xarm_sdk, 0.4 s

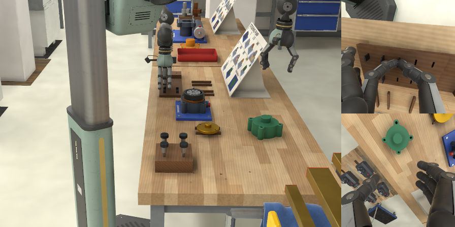R 551 -291 258, -4 0 -100, -56 83 3, 75, tips 0 -47 145, 23 45 146, 0 45 147, -23 45 147. L 374 272 33, -7 -13 -99, 50 85 -14, 0, tips 0 7 143, 23 -86 141, 0 -6 146, -23 -87 141. Base. Camera -657 -1524 806, 47 78 -41, 86 -51 1
right.set_servo_cartesian([550.5, -291.4, 257.8, 178.4, -1.9, -146.1])
right.set_gripper_position(505)
right.move_thumb(0.0, -47.3, 144.5)
right.move_index(23.0, 45.3, 146.3)
right.move_middle(0.0, 45.3, 146.6)
right.move_ring(-23.0, 44.8, 146.8)
left.set_servo_cartesian([373.5, 272.3, 33.0, -171.7, 0.1, 149.5])
left.set_gripper_position(0)
left.move_thumb(0.0, 7.2, 143.5)
left.move_index(23.0, -85.6, 141.1)
left.move_middle(0.0, -6.0, 146.1)
left.move_ring(-23.0, -87.2, 141.0)
base.move(0.0, 0.0, 0.0)

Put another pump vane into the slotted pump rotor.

right.set_servo_cartesian([550.3, -291.6, 257.9, 178.4, -1.9, -146.1])
right.set_gripper_position(500)
right.move_thumb(0.0, -47.2, 144.5)
right.move_index(23.0, 46.0, 146.3)
right.move_middle(0.0, 45.7, 146.6)
right.move_ring(-23.0, 45.5, 146.6)
left.set_servo_cartesian([373.4, 269.5, 52.0, -171.7, 0.1, 149.5])
left.move_thumb(0.0, -20.8, 125.5)
left.move_index(23.0, -77.4, 144.8)
left.move_middle(0.0, 38.0, 109.7)
left.move_ring(-23.0, -85.9, 141.8)
base.move(0.1, 0.0, 0.0)
